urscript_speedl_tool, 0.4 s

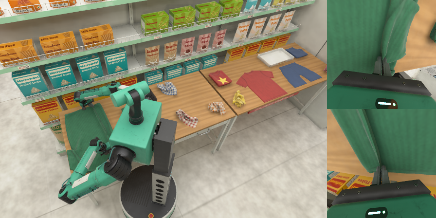R -606 1534 1268, 31 90 29, -85 40 -34, 3. L -351 1533 789, 37 91 18, 82 -41 39, 4. Base. Camera 2359, 3 77 63, 100 -4 0

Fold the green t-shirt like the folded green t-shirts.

speedl(in_tool([0.001, 0.006, -0.002, 0.00, 0.01, 0.00]), a=5) # right
rq_move(255) # right
speedl(in_tool([0.001, 0.000, 0.001, 0.00, -0.01, 0.01]), a=5) # left
rq_move(255) # left
set_base([0.000, 0.000, 0.000])
